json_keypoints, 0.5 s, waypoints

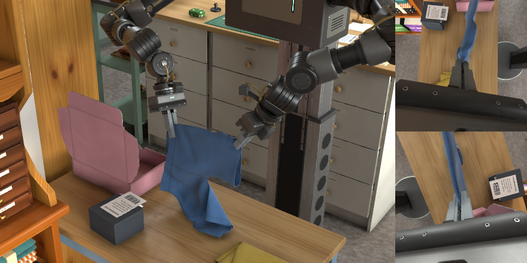R 467 -103 240, 20 40 -89, 98 -11 17, 3. L 499 163 316, 8 -55 -83, -98 12 -17, 3. Base. Camera 1644 979 1109, -67 -57 -47, -64 77 0
{"right": {"points": [443.3, -152.0, 347.2, 455.9, -102.2, 238.2, 478.8, -104.8, 242.1]}, "left": {"points": [489.8, 229.2, 415.1, 488.1, 164.0, 313.8, 510.3, 161.4, 317.6]}, "base": [0.0, 0.0, 0.000]}

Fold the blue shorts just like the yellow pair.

{"right": {"points": [442.3, -151.9, 346.1, 456.9, -102.7, 237.2, 476.5, -104.9, 240.7]}, "left": {"points": [488.4, 229.5, 414.4, 488.1, 164.1, 313.2, 507.7, 161.8, 316.6]}, "base": [0.1, 0.0, 0.000]}
